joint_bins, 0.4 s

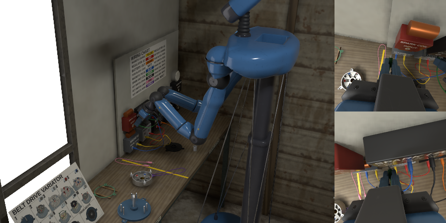R joints -25 20 94 -12 -87 22, 613 -23 208, 50 0 -87, 0 -100 0, 11. L joints -6 10 118 -3 -94 5, 573 174 259, 56 0 -83, 0 -100 0, 10. Torso joints 788. Base. Camera -463 1941 1256, 39 -82 -41, -90 -43 1

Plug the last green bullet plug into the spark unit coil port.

129 129 126 128 129 128 0 128 128 128 128 128 128 0 128 128 128 128
